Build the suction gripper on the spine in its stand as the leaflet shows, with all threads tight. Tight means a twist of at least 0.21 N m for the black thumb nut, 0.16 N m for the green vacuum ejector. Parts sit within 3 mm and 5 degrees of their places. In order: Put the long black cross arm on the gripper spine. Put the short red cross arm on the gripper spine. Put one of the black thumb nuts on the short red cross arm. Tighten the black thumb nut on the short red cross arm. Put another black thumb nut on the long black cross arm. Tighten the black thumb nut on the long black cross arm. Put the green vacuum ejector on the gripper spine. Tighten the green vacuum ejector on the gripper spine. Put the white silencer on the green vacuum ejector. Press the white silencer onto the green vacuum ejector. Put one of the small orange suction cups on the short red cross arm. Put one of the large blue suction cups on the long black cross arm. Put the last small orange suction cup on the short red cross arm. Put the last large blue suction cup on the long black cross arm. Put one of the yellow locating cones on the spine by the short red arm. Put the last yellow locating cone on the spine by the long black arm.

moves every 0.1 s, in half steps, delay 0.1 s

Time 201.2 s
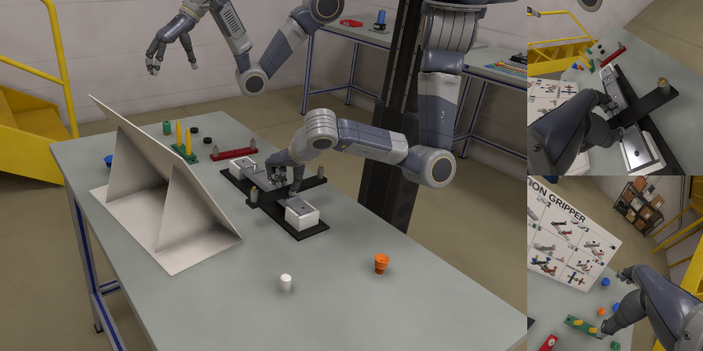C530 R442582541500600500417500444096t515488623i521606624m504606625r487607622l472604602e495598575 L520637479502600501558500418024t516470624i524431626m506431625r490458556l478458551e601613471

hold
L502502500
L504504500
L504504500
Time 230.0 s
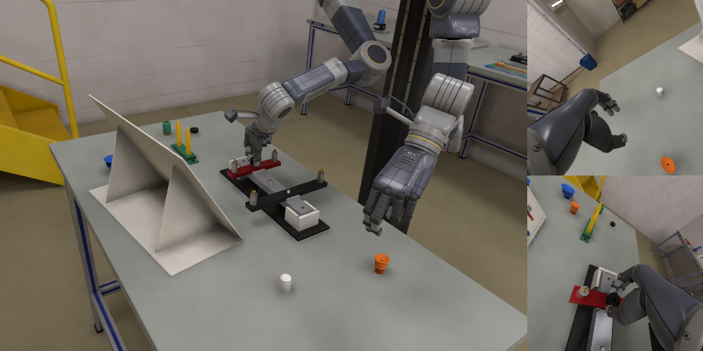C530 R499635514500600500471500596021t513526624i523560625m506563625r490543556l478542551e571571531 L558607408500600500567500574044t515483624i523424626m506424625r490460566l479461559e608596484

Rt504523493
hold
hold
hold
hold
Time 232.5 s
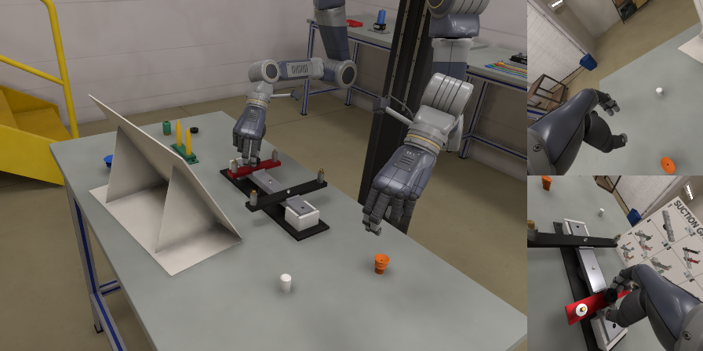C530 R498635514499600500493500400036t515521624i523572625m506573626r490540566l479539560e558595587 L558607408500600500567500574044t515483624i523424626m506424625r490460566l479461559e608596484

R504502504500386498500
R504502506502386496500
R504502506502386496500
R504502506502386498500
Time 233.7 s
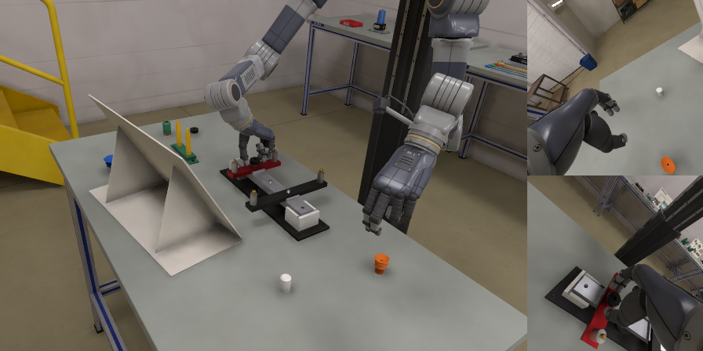C530 R499635514499600500564501577037t515521624i523572625m506573626r490540566l479539560e498578564 L558607408500600500567500574044t515483624i523424626m506424625r490460566l479461559e608595484

R502498504502424498500e459454473
R502498502500454500500
R502500502500482500500
hold
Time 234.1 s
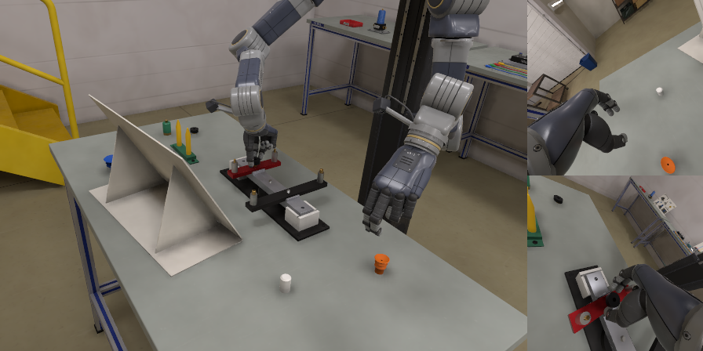C530 R499635514500600500531500595037t515521624i523572625m506573626r490540566l479539560e493572561 L558607408500600500567500574044t515483624i523424626m506424625r490460566l479461559e608596484

hold
hold
R502498500500504500500t500504500i500496500m500495499e492490496
R502498496500506500500m500495499e490486492
R500498496500506500500t500504500i500496500m500495500e492488494
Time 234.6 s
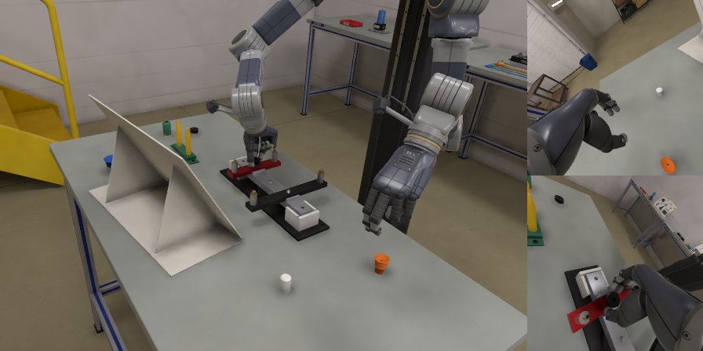C530 R499635514500600500532500595032t515523624i523570625m506570625r490540566l479539560e492570560 L558607408500600500567500574044t515483624i523424626m506424625r490460566l479461559e608596484

R502498500500506500500t500504500i500496500m500496500e492490498
R502500502498506500500m500496500e492490500
R500500502498510500500t500504500i500496500m500495500e494492502
R500500504500532500500t501500500i500501500m500499500
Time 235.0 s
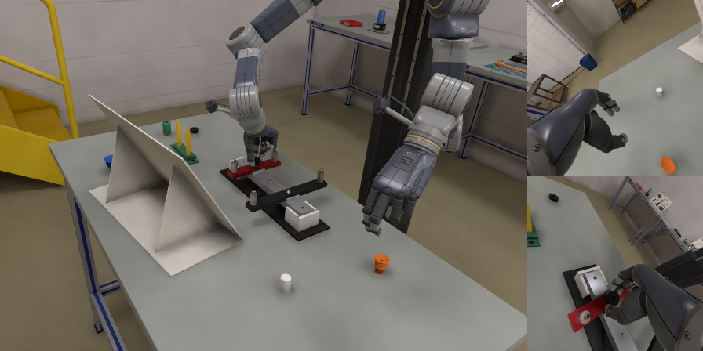C530 R499635513500600500537500593025t515526624i524566625m506566625r490540566l479539560e490568560 L558607408500600500567500574044t515483624i523424626m506424625r490460566l479461559e608595484

R500500502500558500500t501507498i500498499m500496498r500500499l500501499
R502500500500584500500t502516495i499494498m500493496r500500497l500500497
R502500500500602500500t502517495i499492498m500491496l501500497
R502500502498610500500t501512497i499494499m500492498r500500497l501500497e520538571
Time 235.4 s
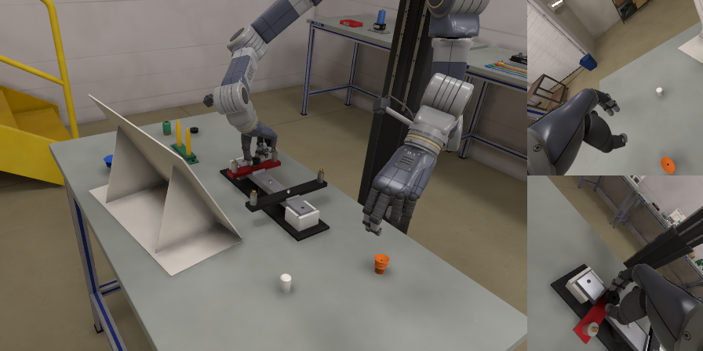C530 R500635513500600500577500564022t515529624i524565625m506566625r490540564l479539558e492574568 L558607408500600500567500574044t515483624i523424626m506424625r490460566l479461559e608595484

R502500502498612500500m499492497r500500497l501501497
R502500502500614500500t501513496i499493498
R502500502500612500500t501515496m499491497r500500497l500500498
R502500500500612500500t501517495i499492498m500491497l500500498
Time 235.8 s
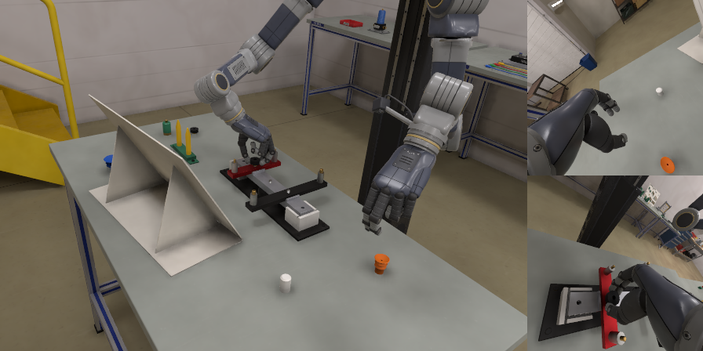C530 R500635513500600500599500484022t515529624i524565625m506566625r490540561l479540554e504585585 L558607408500600500567500574044t515483624i523424626m506424625r490460566l479461559e608596484

R500500500500612500500t501518494m500490496r500501497l500500498
R500500500500608500500l500501498
R502500498502602502500i498491497r500501498
R502500498502594502500t501518495r500501499l500501499
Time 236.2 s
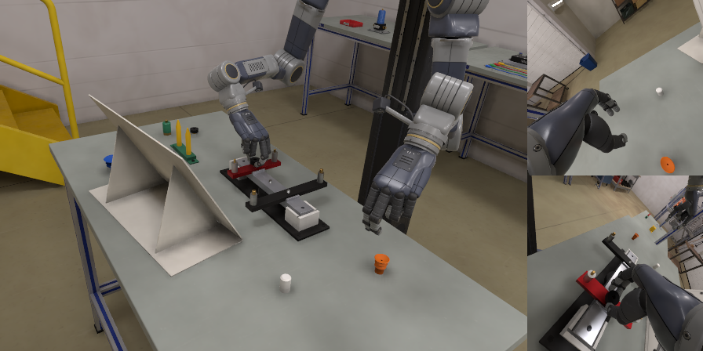C530 R500635513501600500555499417021t515529623i524565625m506565625r490541558l479540552e535595590 L558607408500600500567500574044t515483624i523424626m506424625r490460566l479461559e608596484

R500500498500584500500e660502424
R500498498500578500500
R500498498502588502500i498492498r499501499l500501499
R500500500502598502500e641434408
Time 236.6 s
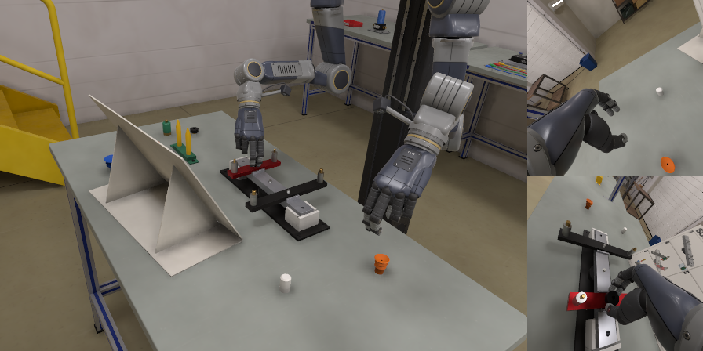C530 R499635513501600499493499400021t515528624i524564625m506564624r490542557l478541551e569592572 L558607408500600500567500574044t515483624i523424626m506424625r490460566l479461559e608596484

R502500502502592502500t501520494m500493498r500501499
R500500502502580502500e590416412
R500500502502572502500e571406404
R500500502502572500500e550408415
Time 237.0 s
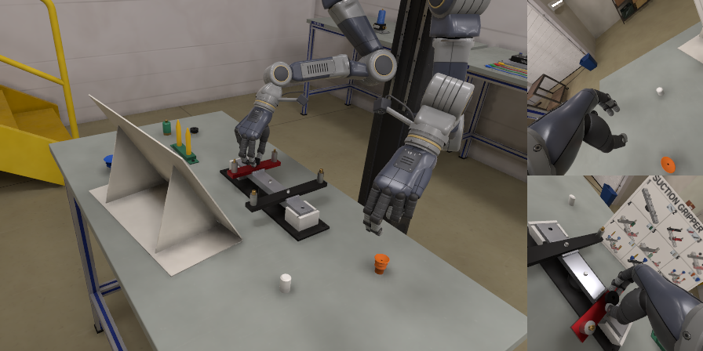C530 R499635513501600500432500426021t515528624i524564625m506564625r490543556l478542550e590574552 L558607408500600500567500574044t515483624i523424626m506424625r490460566l479461559e608596484

R500502502500574500500e532414429
R498502504500574502500e514394408
R500500504502564502500e493384398
R500500502502548500500e486426436
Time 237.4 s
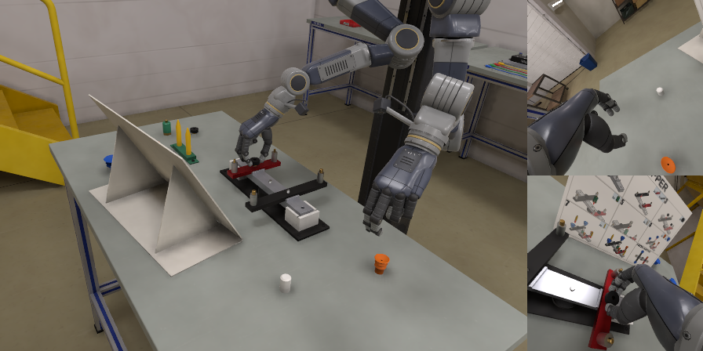C530 R499635513501600499406500467021t515528624i524564625m506564625r490543556l478542550e594558539 L558607408500600500567500574044t515483624i523424626m506424625r490460566l479461559e608596484

R500502502500540500500e495474480
R500500502500540500500e498498498
R500500504500542500500e498514506
R498502502500548500500t503518494m500492496e497538520
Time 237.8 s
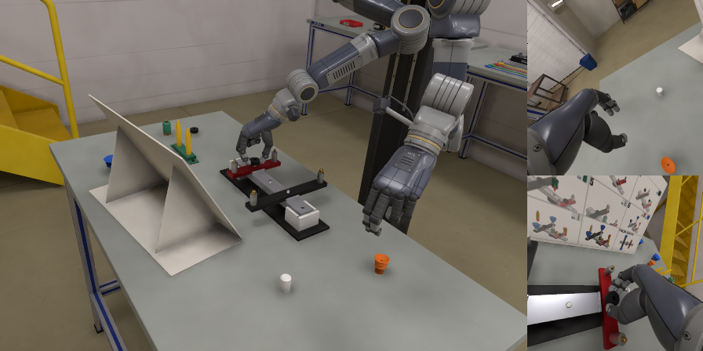C530 R499635513501600500400501501021t514528624i524564625m506564625r490543556l478542550e593548531 L558607408500600500567500574044t515483624i523424626m506424625r490460566l479461559e608595484

R498500502502564500500e489562530
R498500504502580500500t503520494e469572523
R498500504500592500500e446570507
R498502504500604500500e423552480
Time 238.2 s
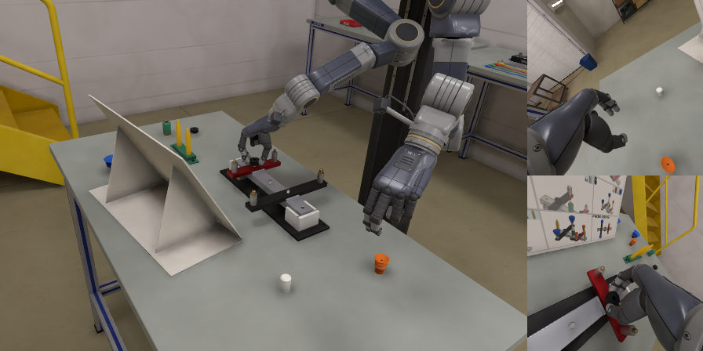C530 R499635513500600500411500546021t514528624i524564625m506564624r490543556l478542550e590559535 L558607408500600500567500574044t515483624i523424626m506424625r490460566l479461559e608595484

R500500504500600500500e419528464
R500500506500584498500e429506460
R500500506500554498500
R502500506500524498500
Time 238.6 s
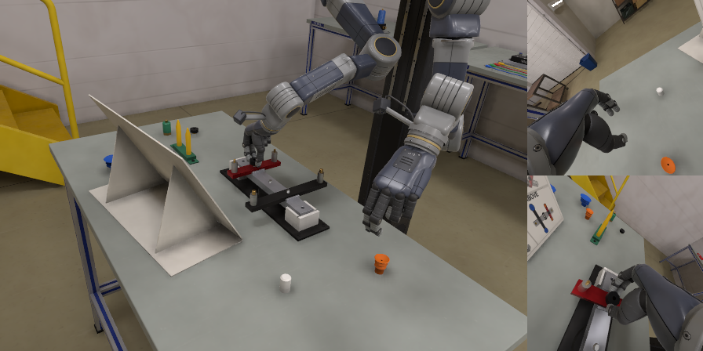C530 R499635513499600500467500594021t512528624i523564625m505565624r490543556l478542550e573565528 L558608408500600500567500574044t515483624i523424626m506424625r490460566l479461559e608596484

Rt506519494
hold
hold
R500500504t505526491i498489496m500489496e496510506
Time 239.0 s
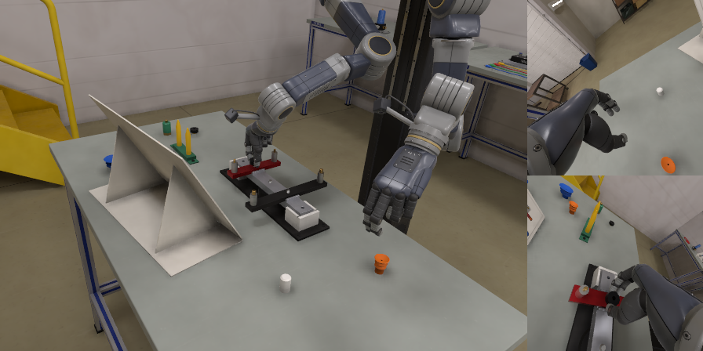C530 R499635513500600500472500596021t514528624i524564625m505564624r490543556l478542550e572565527 L558607408500600500567500574044t515483624i523424626m506424625r490460566l479461559e608596484

Rt505527490i498488496e494520514
Rt505527490e493526520
R500500504500498500500t503516496i499493498m500493498
R502500506500496500500t500501500i500499500m500499500e498514512
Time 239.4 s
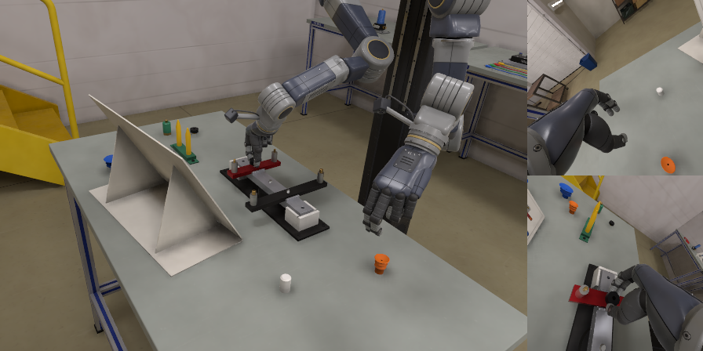C530 R499635513500600500472500596020t514528624i523564625m505564625r490543556l478542550e571569530 L558607408500600500567500574044t515483624i523424626m506424625r490460566l479461559e608596484

R502502504500494498500t500499500i500502500m500501500e500512510
R502502504500492498500t500498500i500503500m500503500
R502502504500482498500t500497500i500504500m500504500
R502502502500458500500t501495500i500505500m500506500r500499502l500499501
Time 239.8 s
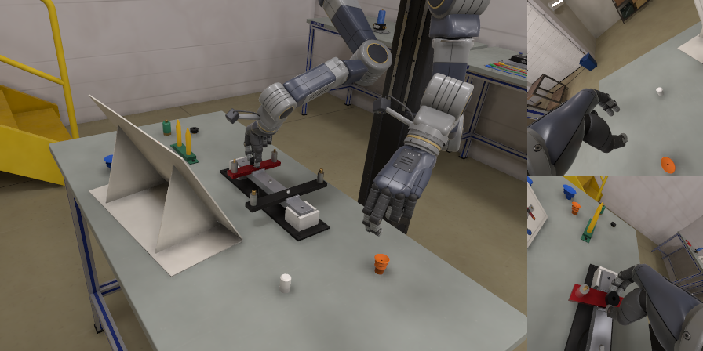C530 R499635513500600500469500595025t514525624i524566625m505566625r490543556l478542550e571571532 L558608408500600500567500574044t515483624i523424626m506424625r490460566l479461559e608596484

R504500502500430500500i500505500m501505500r500499504l500499503
R504500504500406500500r500497504l501498506
R504500504498392500500r500499506l501499504
R502500504498388500500
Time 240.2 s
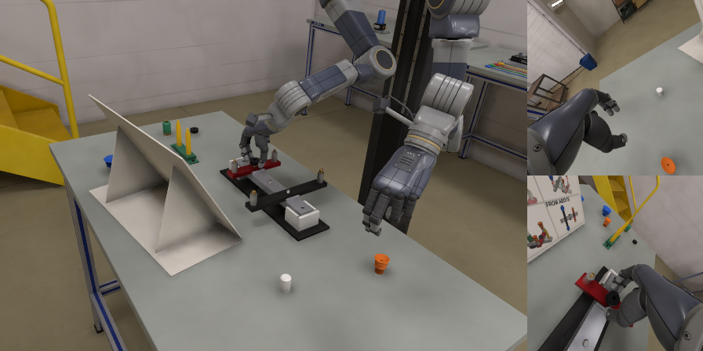C530 R499636513500600500428500569036t514521624i524571625m506572625r490541559l478540554e579578546 L558607408500600500567500574044t515483624i523424626m506424625r490460566l479461559e608596484

R498498504500392500500r500501503l500500502e490548632
R498498502502404500500r500500502e471540617
R500498500500414500500i500501500r500500502l500500502
R502500500500414498500
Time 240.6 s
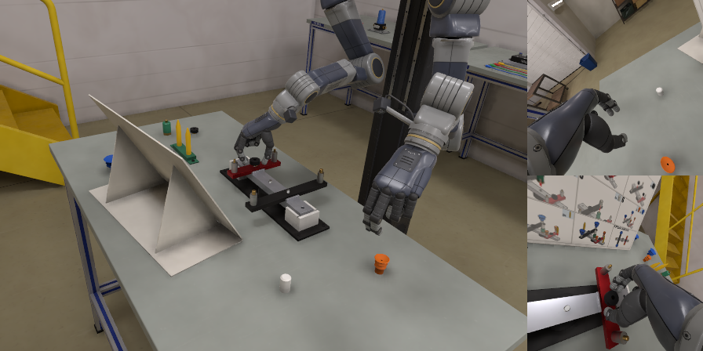C530 R499636514500600500400500497036t514521624i524572625m506572625r490541564l478540557e578588574 L558607408500600500567500574044t515483624i523424626m506424625r490460566l479461559e608595484

R502498502500412500500r500500501l500500501
R502498502500410500500
R502500504500410500500
R500500502500408500500l501499501
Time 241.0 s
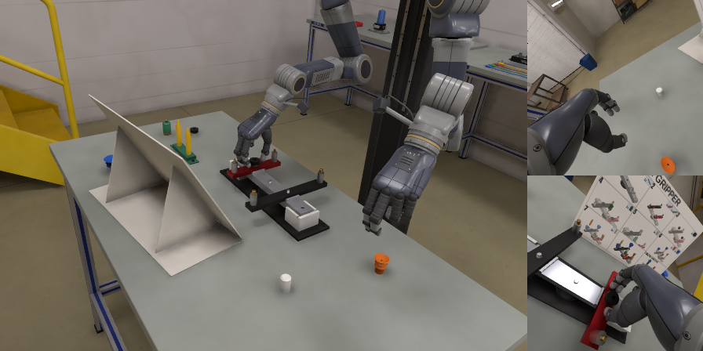C530 R499636513500600501423500436037t514521624i524573625m506572625r490540566l478540558e573591586 L558607408500600500567500574044t515483624i523424626m506424625r490460566l479461559e608595484

R500500502500404498500
R502500504500396498500
R504500504500390498500
R506500502500388498500
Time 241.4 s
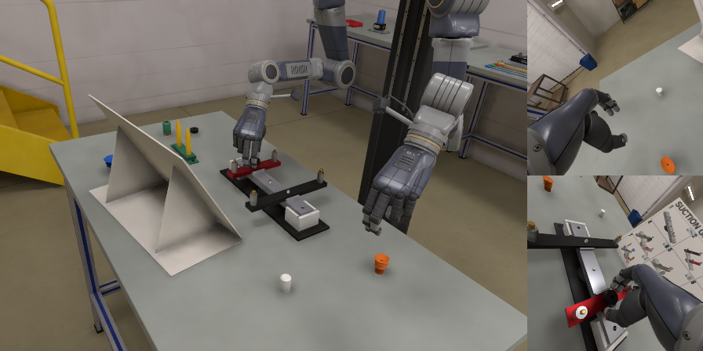C530 R499635513499600500494500400037t514521624i524573625m506572625r490540566l479539559e554596586 L558607408500600500567500574044t515483624i523424626m506424625r490460566l479461559e608595484

R504502504500386498500
R502502506502386498500e371494479
R504502506502386498500
R502504508504386498500
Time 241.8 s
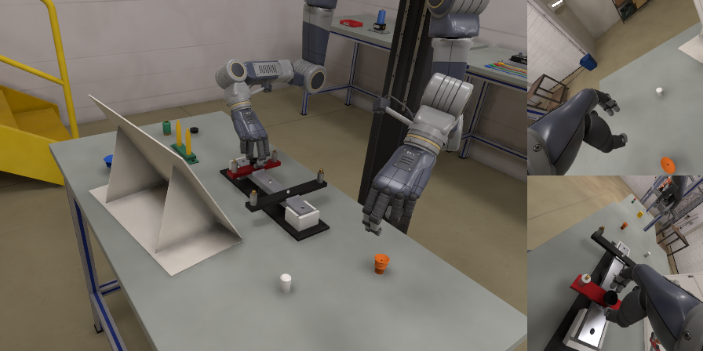C530 R499635512498600499571501430037t514521624i524573625m506572625r490540566l479539559e528595581 L558607408500600500567500574044t515483624i523424626m506424625r490460566l479461559e608596484

R504502506504386498500
R502500506502388498500
R502500506502390498500
R502500506502390500500
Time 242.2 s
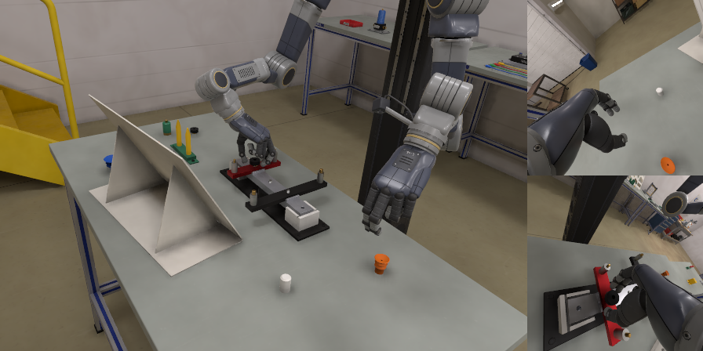C530 R499636513500600500600500508037t514521624i524573625m506572625r490540566l479539559e509587571 L558607408500600500567500574044t515483624i523424626m506424625r490460566l479461559e608596484

R502498504500390500500e439452456
R502498502500390500500e435444464
R498500504500400500500e445448467
R500500504500416498500e457452473
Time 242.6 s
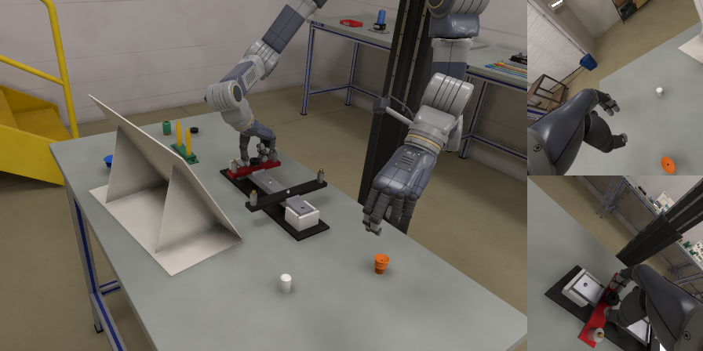C530 R499635513499600500562500579037t514521624i524573625m506572625r490540566l479539559e497576562 L558607408500600500567500574044t515483624i523424626m506424625r490460566l479461559e608596484

R500498504500444498500e468462481
R500498504500476500500
R502500502
hold
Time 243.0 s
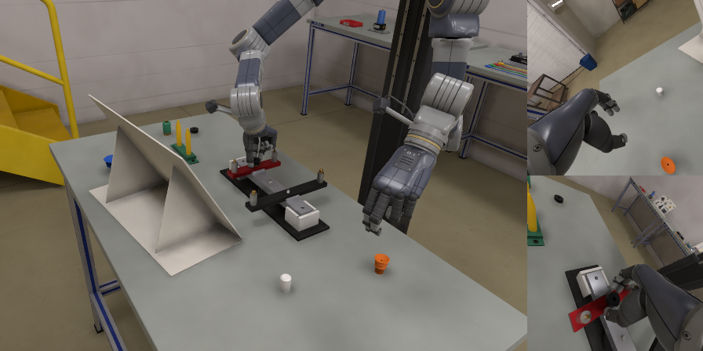C530 R499635514500600500531500595037t514521624i524573625m506572625r490540566l479539559e493572560 L558607408500600500567500574044t515483624i523424626m506424625r490460566l479461559e608595484

hold
R502500502500500500500
Rt501504500i500497500m500496500
R502498502500502500500t501505500i500496500
R504498502500506500500m500496500e492492498
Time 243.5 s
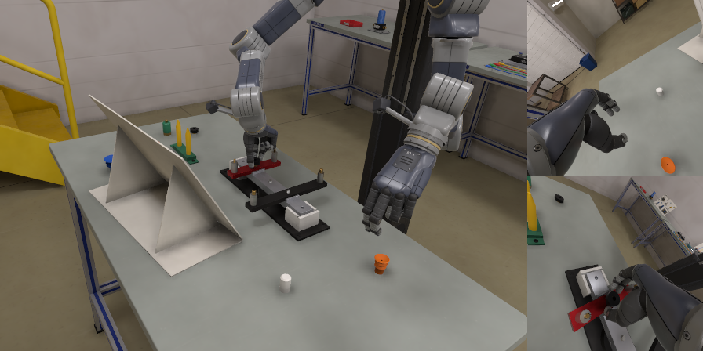C530 R499636514500600500532500595033t515523624i524571625m506570625r490540566l479539559e493572560 L558607408500600500567500574044t515483624i523424626m506424625r490460566l479461559e608595484

R504498502500506500500t500504500i500496500m500496500e488488498
R500498502500506500500t500499500i500496500m500496500e490488498
R500498502500506500500m500496500e492490498
R500500502500510500500i500496500m500496500e492490500
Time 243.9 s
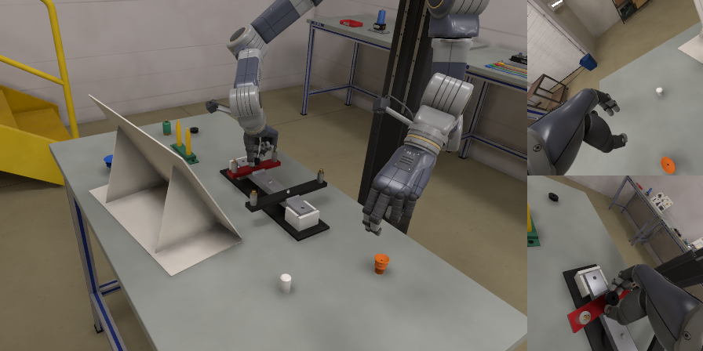C530 R500635513500600500536500593026t515525624i524566625m506566625r490540566l479539559e491570560 L558607408500600500567500574044t515483624i523424626m506424625r490460566l479461559e608596484

R502500502500530500500m500501500e488488506
R500500502498558500500i500501500m500499500
R500500500498584500500t500508498i499498499m500496498r500500499l500500499e501516540
R502500500500602500500t501516496i499494498m500492497r500500497l500500497
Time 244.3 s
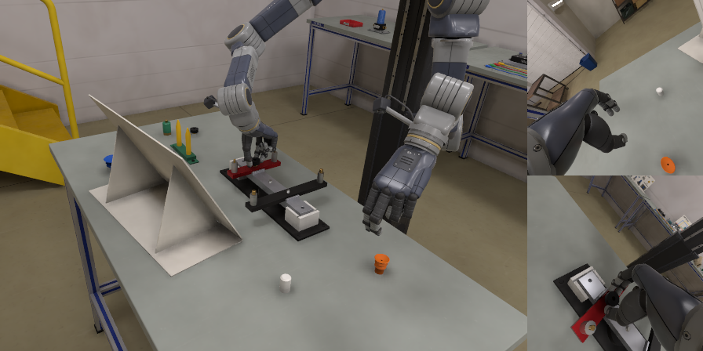C530 R500636513500600500570500571025t515525624i524565625m506564625r490540566l479539559e490570565 L558607408500600500567500574044t515483624i523424626m506424625r490460566l479461559e608596484

R502500502500610500500t502521494i499490497m500490496
R502498502500614500500r500500497l501500497
R502498502500614500500m499490496r500500497e550550587
R502500504500612500500l501501498
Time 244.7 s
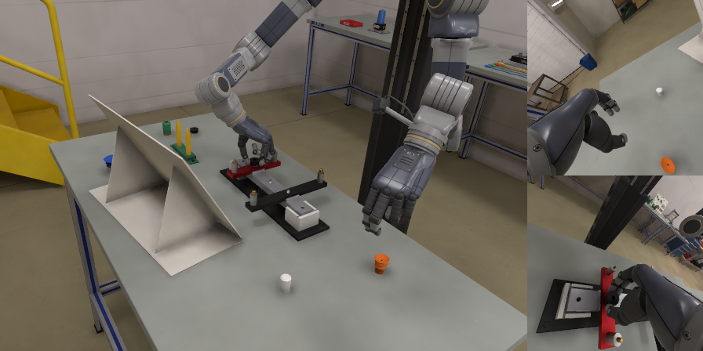C530 R500636513500600501600500505021t514527624i524564625m507563625r491540562l479539556e494577577 L558607408500600500567500574044t515483624i523424626m506424625r490460566l479461559e608596484

R502500504500612500500r500500497l500500498
R502500502500610500500t504519495l500500498
R504500502500600502500r499500497l500500498
R504500502500590502500
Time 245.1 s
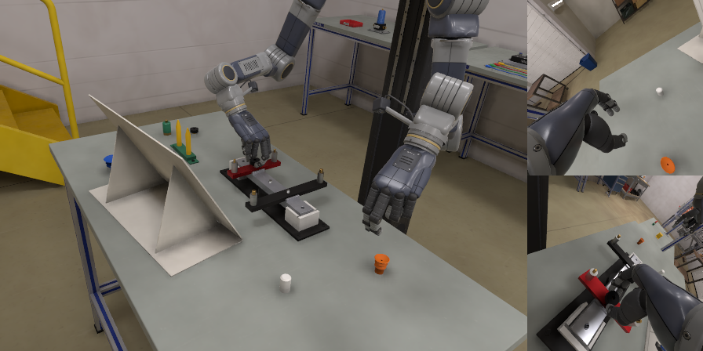C530 R499636513500600500565500424021t514528624i524564625m506563625r490540559l479540553e522592594 L558607408500600500567500574044t515483624i523424626m506424625r490460566l479461559e608596484

R504500500500582500500
R504498498500574500500r500501499l500501499
R504498498502566502500e649494406
R504498500502564502500
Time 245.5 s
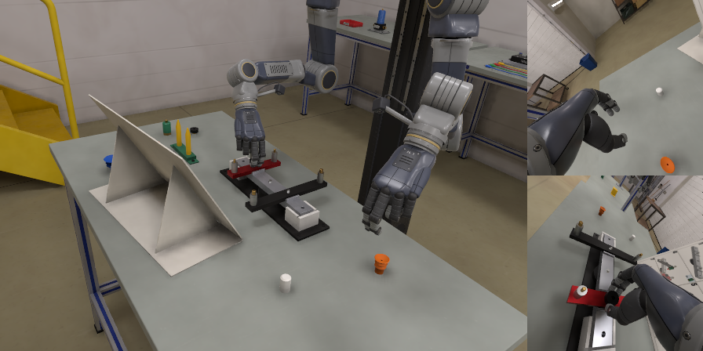C530 R499636513501600499512499401021t515527624i524564625m506562624r490541557l478540552e556596580 L558607408500600500567500574044t515483624i523424626m506424625r490460566l479461559e608596484

R504498500502578502500i498491497m500492497r500502499l500501499
R504500502502594500500
R506498502502592500500e614424419
R506500502502580502500e592410408
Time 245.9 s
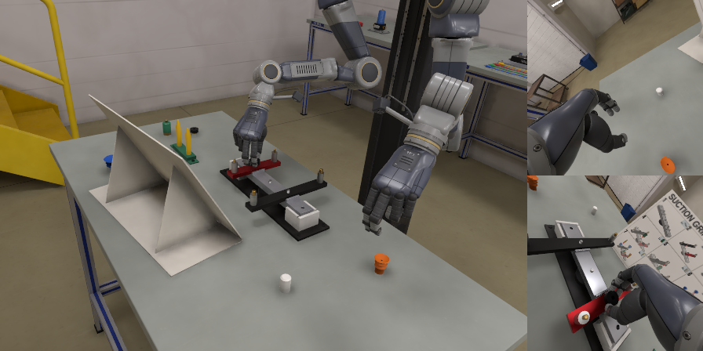C530 R499636513501600499457500410021t515527624i524564625m506562625r490542556l478541551e576588567 L558607408500600500567500574044t515483624i523424626m506424625r490460566l479461559e608595484

R504500502502574502500
R504500502502572500500e550404413
R504500502502572500500e534410425
R504500502502574502500e513390406
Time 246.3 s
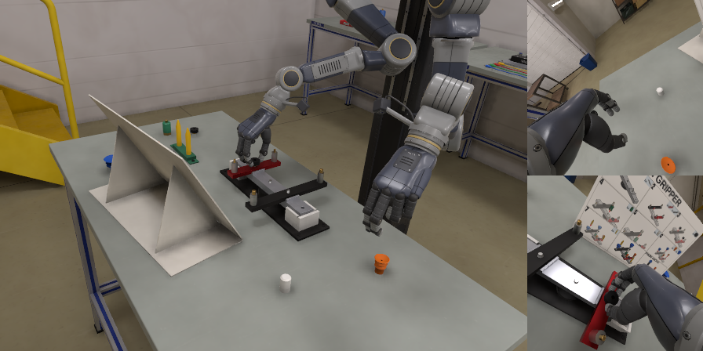C530 R499636513501600500415501448021t516528624i524564625m506562625r490542556l478541551e592568548 L558608408500600500567500574044t515483624i523424626m506424625r490460566l479461559e608595484

R504500500502564502500e493388404
R504498498502548500500e488432444
R502498498500540500500e496478484
R502500500500538500500e498498496
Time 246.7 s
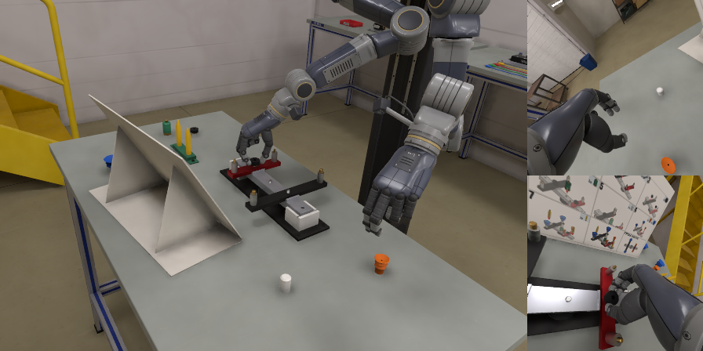C530 R499636513501600500400501494021t515528624i524564625m506562625r490542556l478541551e593549531 L558608408500600500567500574044t515483624i523424626m506424625r490460566l479461559e608595484

R502500500500538500500e500512506
R500500498500546500500e499536520
R500500498500564500500e489562530
R500498500500580500500e469572523
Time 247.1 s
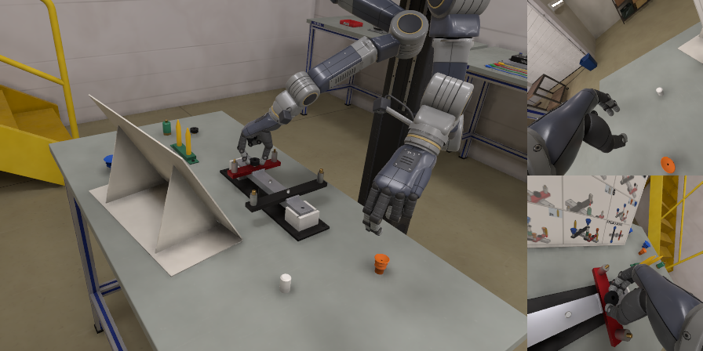C530 R499636513501600500403501524020t515528624i524564625m506562625r490542556l478541551e593552533 L558607408500600500567500574044t515483624i523424626m506424625r490460566l479461559e608596484

R500500500500592500500e446570507
R500500500500604500500e422552482
R500500500502598500500e419528464
R500500502502582500500e429504458
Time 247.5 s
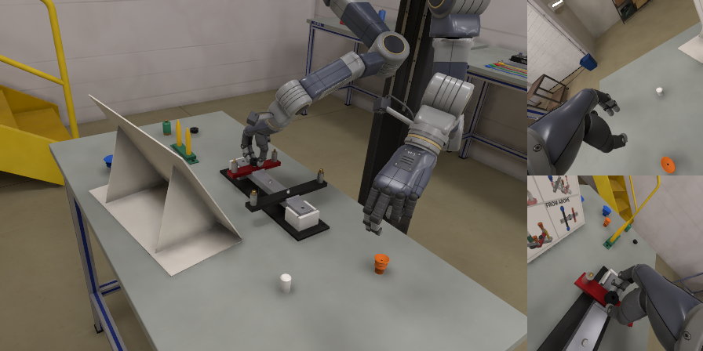C530 R500636513500600499442500582021t514528624i524564625m506562625r490542556l478541551e582565534 L558607408500600500567500574044t515483624i523424626m506424625r490460566l479461559e608595484

R500498502500554498500
hold
R500500502498504500500
hold
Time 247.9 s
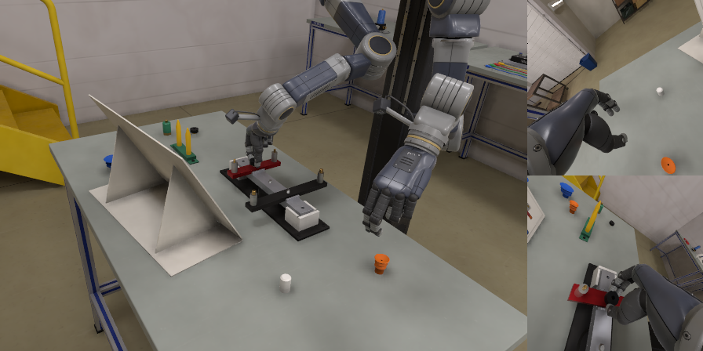C530 R500636513500600500471500596020t514528624i524564625m506562625r490542556l478541551e572565527 L558608408500600500567500574044t515483624i523424626m506424625r490460566l479461559e608595484

hold
Rt504525491i498487496m500489495e496510506
Rt505527490i498486496m500488495e494522514
Re491528520
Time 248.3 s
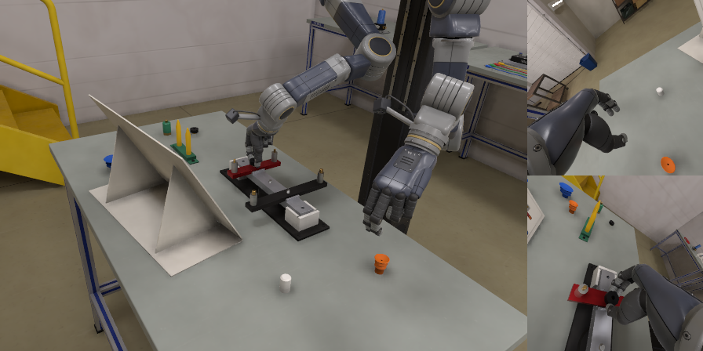C530 R500636513500600500472500596020t514528624i524564625m506562625r490542556l478541551e572567529 L558608408500600500567500574044t515483624i523424626m506424625r490460566l479461559e608595484

Rt503515496i499492498m500493498
R500500502500496500500t500501500i500499500m500499500e498514510
R500500502500494498500t500499500i500502500m500501500
R500500502500492498500t500498500i500503500m500503500
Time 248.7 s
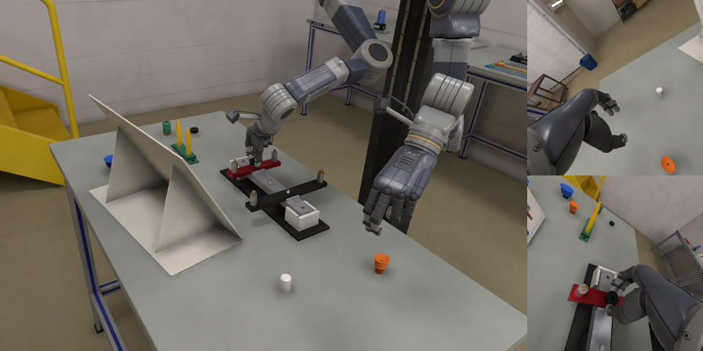C530 R500636513500600500470500596023t514526624i524565625m506563625r490542556l478541551e571570531 L558608408500600500567500574044t515483624i523424626m506424625r490460566l479461559e608596484

R500502502500480500500t500497500i500504500m500504500
R502502502500456500500t501495500i500506500m500508500r500499502l500499501
R504500504498430500500r500499504l500499503
R504500504498406500500t501498500l501498506
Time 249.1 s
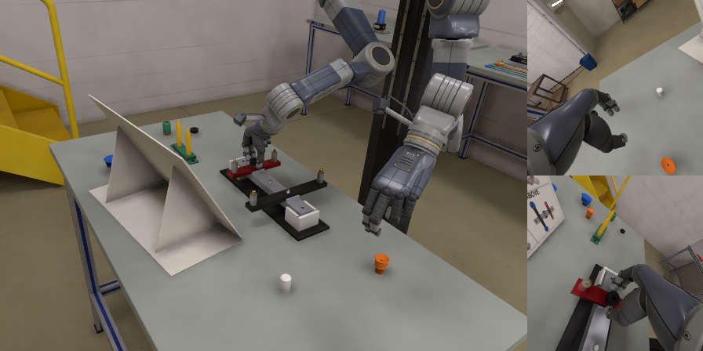C530 R499636513500600500442500582035t514521624i524571625m506571625r490541558l478541552e577575540 L558608408500600500567500574044t515483624i523424626m506424625r490460566l479461559e608596484

R502500504500392500500r500499506
R500500504500388500500l500500502
R500500504500394500500i500501500r500499504l500500502e488550632
R500498502500406500500
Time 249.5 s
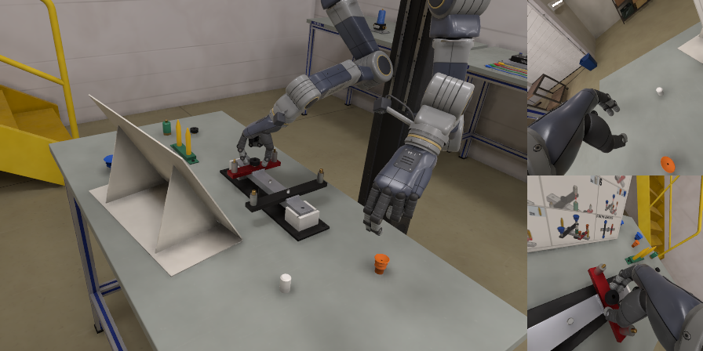C530 R500636514500600500401500514036t515521624i524572625m506572625r490540564l478539557e580586568 L558607408500600500567500574044t515483624i523424626m506424625r490460566l479461559e608596484

R500498500500416500500r500500502
R502498500500416500500l500500502
R502498502500412500500
R502498504500410500500
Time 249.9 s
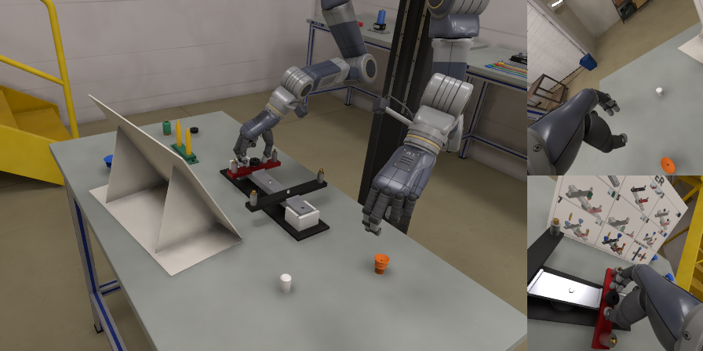C530 R499636513500600500413500451037t515521624i524573625m506572625r490540566l478539559e575590584 L558607408500600500567500574044t515483624i523424626m506424625r490460566l479461559e608596484

R502500504500410500500
R502500502500410500500
R502500502500404498500
R502500502500394498500
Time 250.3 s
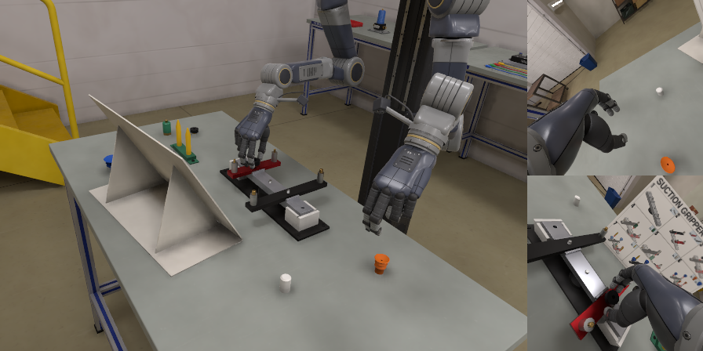C530 R499636513499600500464500407037t515521624i524573625m506572625r490540566l478539560e565594588 L558607408500600500567500574044t515483624i523424626m506424625r490460566l479461559e608596484

R502500502500388498500
R504500502500386498500
R504502504500386498500
R504502506502384498500e373492477
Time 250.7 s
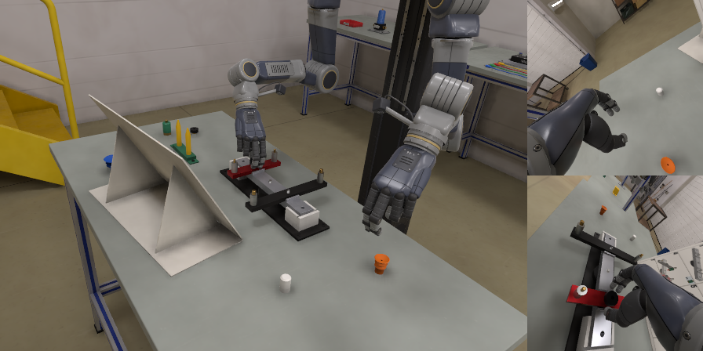C530 R499635512499600499545500411037t515521624i524573625m506572625r490540566l478539560e542597583 L558607408500600500567500574044t515483624i523424626m506424625r490460566l479461559e608596484

R504502506502384498500
R502502508504386498500
R502502506504386498500
R502502506502388498500
